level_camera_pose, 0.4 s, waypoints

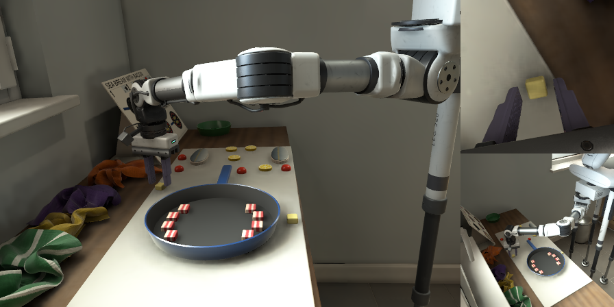R -203 354 885, 0 100 0, -91 0 41, 37. Base. Camera 391, -2 31 95, 100 6 0
R449588471500600500409500541037 B500500500

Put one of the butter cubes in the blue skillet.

R449591471500600500409500541019
